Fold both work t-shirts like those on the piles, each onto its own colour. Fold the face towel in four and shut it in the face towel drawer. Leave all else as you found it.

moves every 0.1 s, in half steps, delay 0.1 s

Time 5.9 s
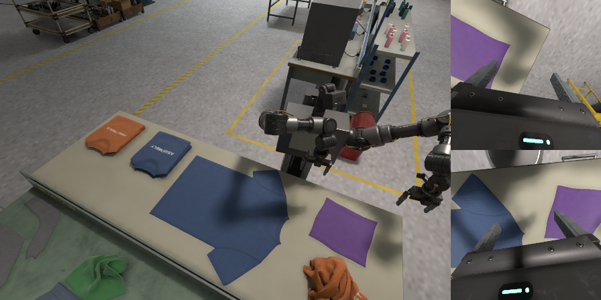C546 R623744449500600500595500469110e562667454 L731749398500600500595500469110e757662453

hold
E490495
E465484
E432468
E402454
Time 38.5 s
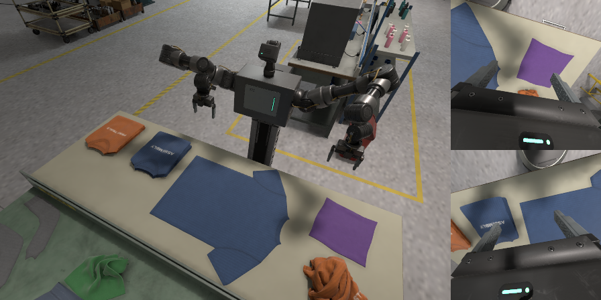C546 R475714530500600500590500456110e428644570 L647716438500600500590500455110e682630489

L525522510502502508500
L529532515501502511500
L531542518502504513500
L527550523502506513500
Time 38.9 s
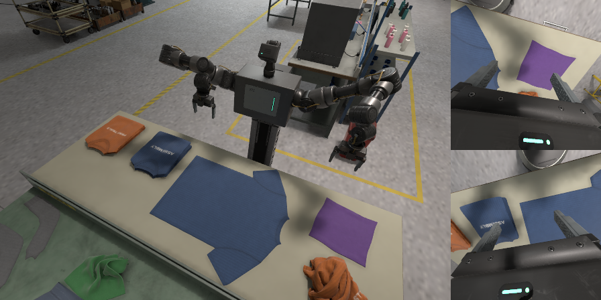C546 R475714530500600500590500456110e428644570 L652722440494600501589506455110e691637492

L521560525501508515500
L511572528502512519500
L497582530503516521500
L481588534502520523500e549602505
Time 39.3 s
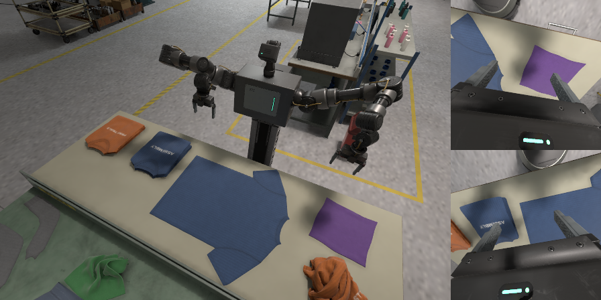C546 R475714530500600500590500456110e428644570 L656734445482598503584517449110e702652494

L462594536502526523500e541614493
L442594535501532524500e530622483
L421592539501538524500e515622471
L399586538498544528500e500626460
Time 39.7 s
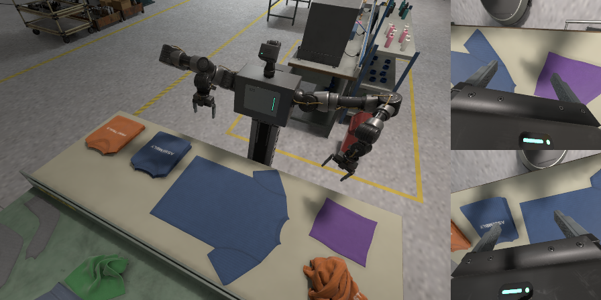C546 R475714530500600500590500456110e428644570 L647753452467594510568531434110e708676492

L382578540495550527500e483618446
L369566542493556526500e464610431
L365554548491562522500e444602423
L363538547486566522500e430582416
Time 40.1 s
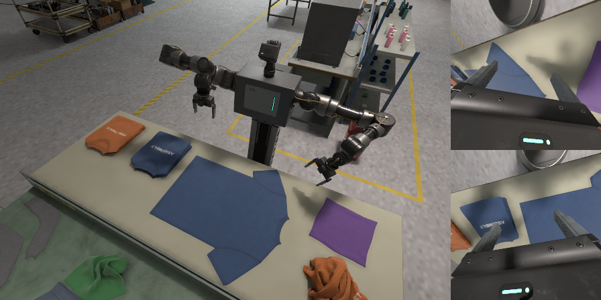C546 R475714530500600500590500456110e428644570 L623769461456587521534538414110e702699479

L364530551481570520500e413562409
L375520550477572518500e402544408
L387510551476574514500e390524407
L404506549474574510500e386504413
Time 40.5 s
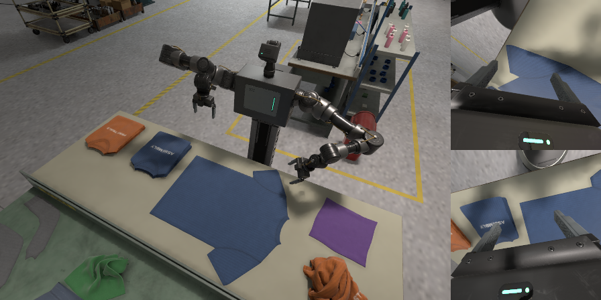C546 R475714530500600500590500456110e428644570 L594774472459585533477525406110e682709460

L422504545470574508500e383482419
L438502537469574504500e380468427
L458500527467568501500e386454440
L471498518468566498500e391444451
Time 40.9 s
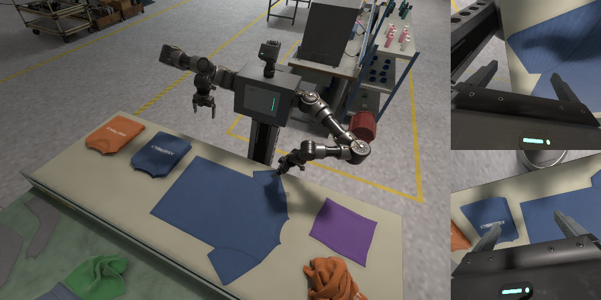C546 R475714530500600500590500456110e428644570 L582775479471590532436507423110e659704446

L484498508469562495500e397438461
L492496497470556493500e400432469
L500496491471550490500e408432480
L506494486472546489500e419436488
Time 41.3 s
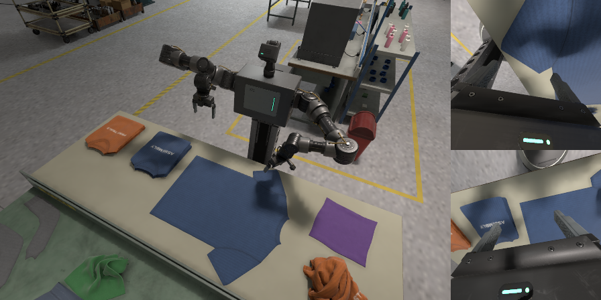C546 R475714530500600500590500456110e428644570 L579774480487597519409496460110e639690439

L508494480475540490500e430436494
L510492480478534491500e442444499
L510492480482528491500e453452503
L512494483485522492500e463462502
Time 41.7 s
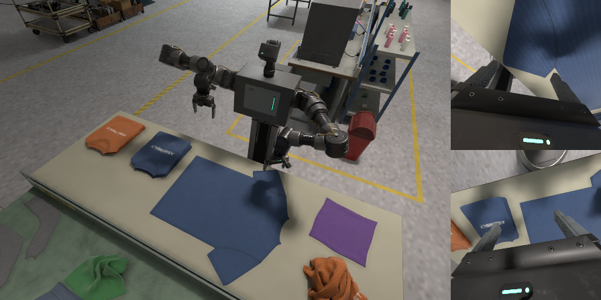C546 R475714530500600500590500456110e428644570 L580773477496600506402497482110e627679439

L506492486488516495500e472470502
L505496491494510496500e483484502
hold
hold
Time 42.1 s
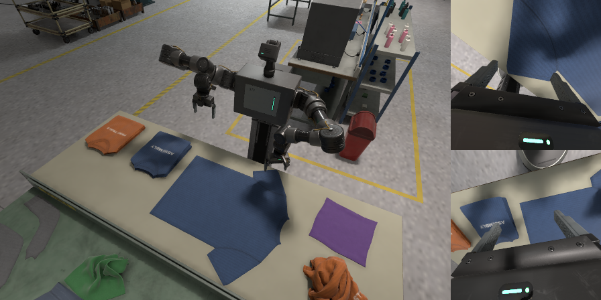C546 R475714530500600500590500456110e428643569 L582772474500600500400500492110e623675440

hold
R499506498500508500500 L501500502
R498512496500516500496e503500501 L500502504500500500496
R496520493500526500500e505494502 L501504506
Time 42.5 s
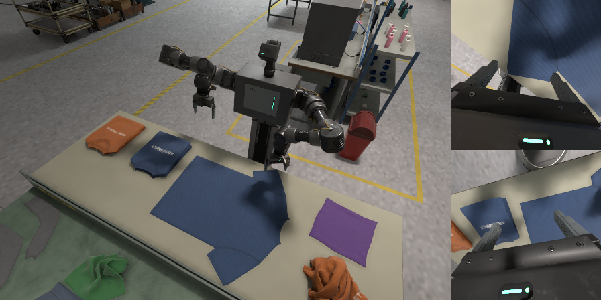C546 R475715529500600500587500451110e428644569 L582772474500600500400500492110e623675440

R497524490500534500494e507490501 L501506506500500500494
R496528491500538500500e506492499 L501506506498500501504
R496530491500540500497e506492499 L501508506498500501497
R495530489498540501500e505492497 L501506506500500500500
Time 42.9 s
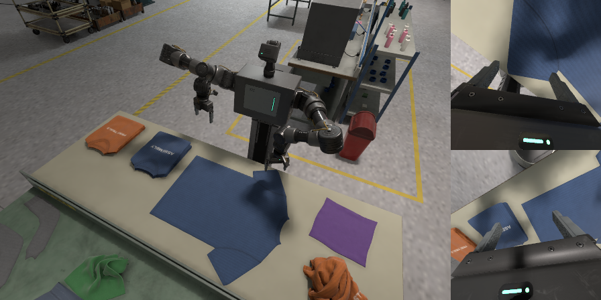C546 R474720527500600501572500431101e430642569 L582774476500600499400500492101e622677439

R495530489498538501500e506490495 L501506506
R495530489500538500500e507490492 L501508506
R496530491500538500495e507492492 L502510508500500500495
R496530491500540500500e504500489 L502508508
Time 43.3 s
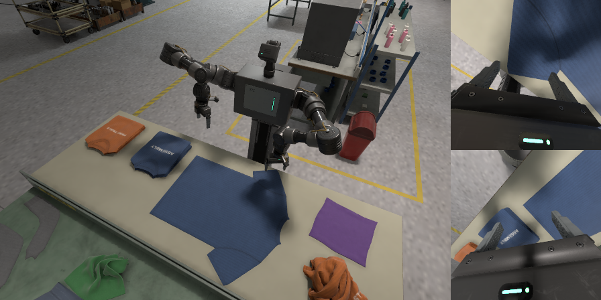C546 R473728525500600501548501412096e431640567 L582776477500600500400500492096e620678439

R496528491497538499500 L501506506
R496528491497538499500 L501504506
R494530492500538500495 L499506507500500500495
R494532492500540500500 L499506507
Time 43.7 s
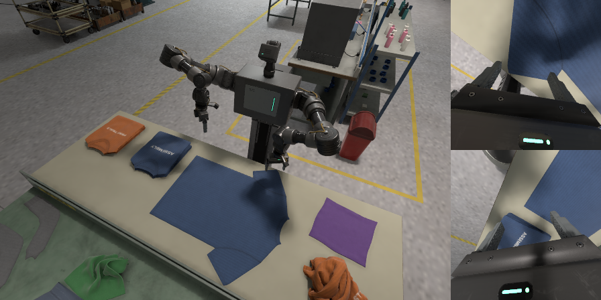C546 R472733524500600500526500403091e430643564 L582777478500600499400500492091e619680439

R493530490500540500500 L500506504
R496530493500538500500 L501506506
R498532492500538500495e498514481 L502508508500500500495
R499534494500538500500 L500508509
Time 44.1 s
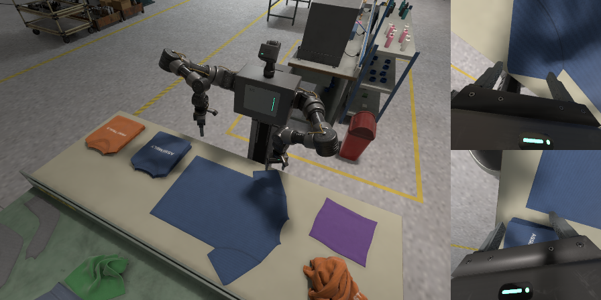C546 R471739522500600500498500400086e429647561 L582778480500600499400500492086e618681439

R497532495500538500500 L501506506
R497532495498538501500 L501506506
R496532493498540501496 L502508508500500500496
R499530494500540500500 L500508509
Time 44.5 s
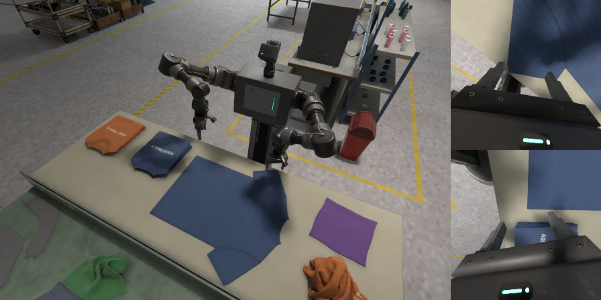C546 R471747521500600500468500405082e429651557 L582780481500600499400500492082e616683439

R500530496500538500497 L500508509500500500497
R500530496500538500500 L501508506
R498532496500538500500e497518486 L501508506
R497532495500538500500e497518486 L501506506
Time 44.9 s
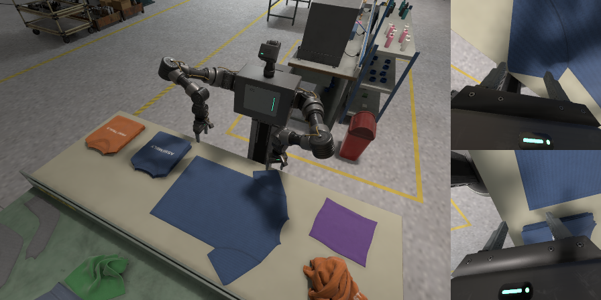C546 R470753520500600500444500417079e428656554 L582781483500600499400500492079e615685439

R496534495498538501495e497518488 L501506506500500500495
R496534497498538501500 L501508506
R497534499500538500500 L499508507
R498532496500540500500 L499508507
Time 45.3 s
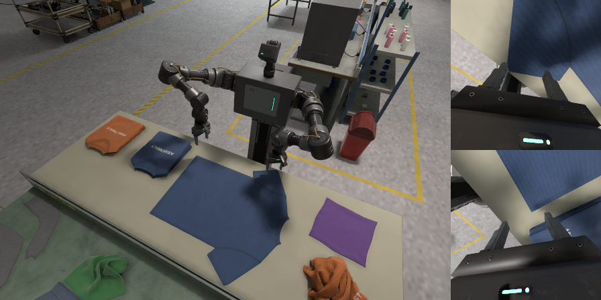C546 R470759519500600500426500433074e428660551 L582783484500600499400500492074e613686439

R497532495500540500496 L501508506500500500496
R497534495500538500500 L503508505
R496534497500538500500 L500506504
R496534497498538501500 L500506504
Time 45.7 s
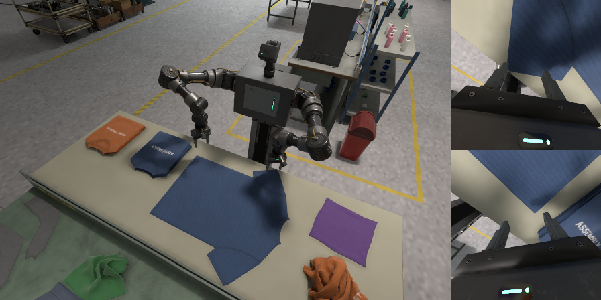C546 R469766518500600500410500456070e427666548 L582784485500600499400500492070e612688439

R496532497498538501495 L501508506500500500495
R499532498500538500500e499522489 L503508505
R499532498500540500500 L503508505
R500534496500540500500e493534495 L501510506
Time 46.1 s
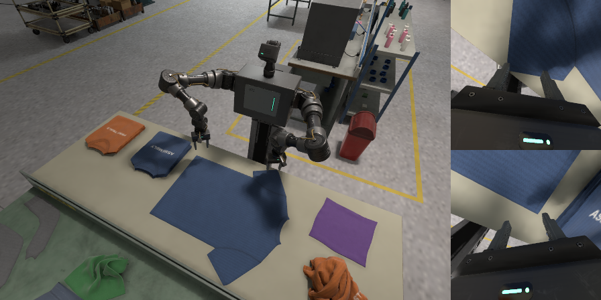C546 R469773518500600500402500482065e427671546 L583786486500600499400500492065e611690439

R499534498500538500496e492546497 L501510506500500500496
R499534498500538500500 L499508507
R497534499498538501500 L501506506
R499534498498538501500 L501508506
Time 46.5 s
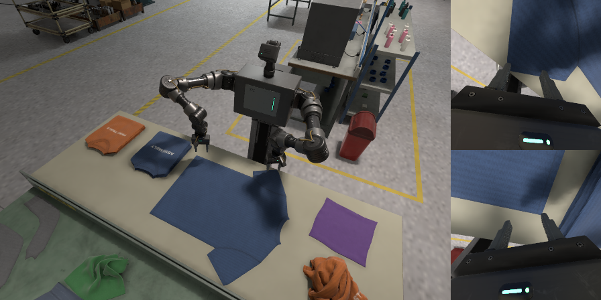C546 R469781517500600500401500512061e426679545 L583788487500600499400500492061e610692440

R498534501500540500495 L503508505500500500495
R497536499500540500500 L501508506
R497536499499538498500 L499508507
R497530499499530498500 L499506507
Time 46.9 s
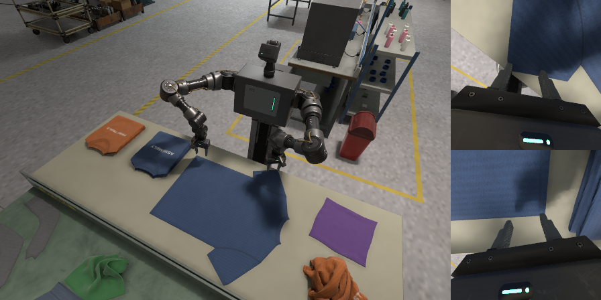C546 R468788517500600500408500538056e425685545 L583789489500600499400500492056e608694440

R497520499500522500500 L500504504
R499508498498512501500
R502502499498504501503 L500502500500500500503
R501500502500500500500
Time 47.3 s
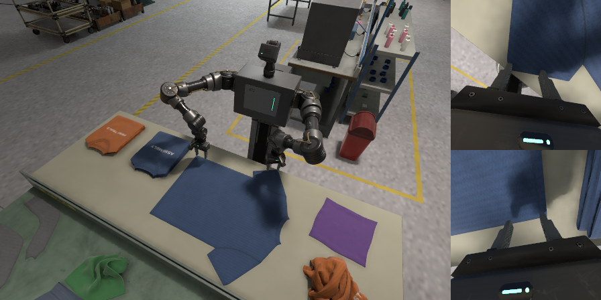C546 R468790517500600499411500545056e425687545 L583790489500600499400500492056e608695440

hold
R500500500 L500498500500500500496
R500500500500500500496
hold
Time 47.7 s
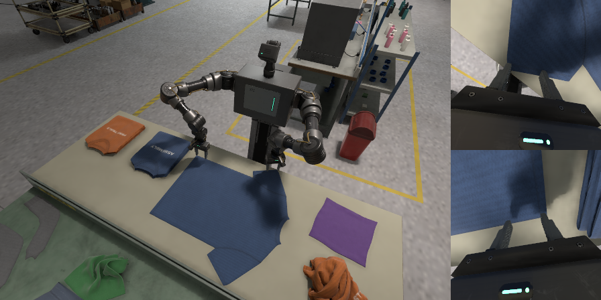C546 R468790517500600500411500545059e425687545 L583790489500600499400500492055e608695440

hold
hold
R498502501 L498502501
R496506500 L495506503
R493510499 L492510502
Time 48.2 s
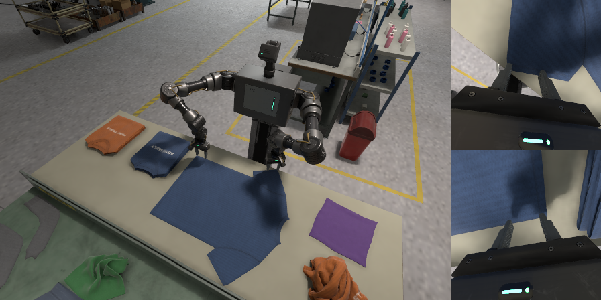C546 R468790517500600500411500545055e425688545 L582790489500600500400500492055e607695440

R491512500 L490512503
R494514501 L490516503
R496516500 L494518501
R500518500 L498520501
